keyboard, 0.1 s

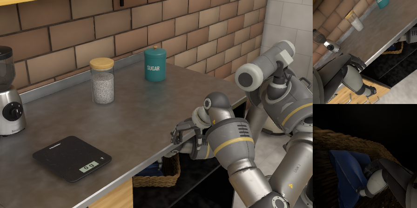R 2 1045 1432, -13 99 0, -56 -7 83, 37, tips 13 15 104, 17 64 105, 3 64 105, -11 64 102, -23 66 92. L 106 631 982, 0 100 0, 75 0 -66, 57, tips 13 -5 104, 17 -75 106, 3 -74 106, -11 -75 102, -24 -77 91. Camera 1093, 0 45 89, 100 -1 0

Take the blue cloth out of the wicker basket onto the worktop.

R> a1 f1 x10 thumb 0 2 0 index 0 -2 0 middle 0 -1 0 ring 0 -2 0 little 0 -2 0
